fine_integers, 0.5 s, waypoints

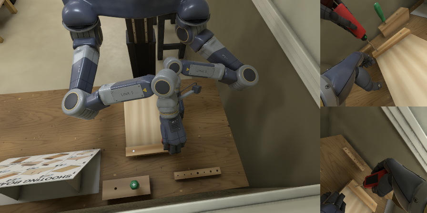R 506 88 230, -1 -7 -100, 97 26 -3, 33, tips -2 20 122, 19 66 124, 5 71 125, -13 76 122, -28 65 110. L 363 99 123, 0 0 -100, -100 0 0, 64, tips 15 -7 124, 21 -86 125, 5 -86 125, -12 -86 122, -27 -88 109. Base. Camera 669 5 819, -46 7 -89, 11 99 2
50584,8759,23002,18870,24609,-968,3326,-245,1980,12175,1894,6559,12419,463,7054,12536,-1282,7642,12232,-2752,6518,10955,36282,9902,12272,-22208,22169,10,6413,1513,-679,12394,2100,-8606,12542,453,-8579,12541,-1195,-8641,12174,-2746,-8830,10931,0,0,0

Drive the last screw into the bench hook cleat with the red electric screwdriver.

50363,8731,22696,18866,24601,-962,1926,1268,6542,10529,1967,4268,11476,419,5444,11983,-1293,6967,12110,-2745,6507,10953,36295,9922,12262,-22240,22217,44,6405,1532,-621,12355,2105,-8610,12540,456,-8593,12542,-1192,-8658,12174,-2744,-8826,10933,65,-5,1
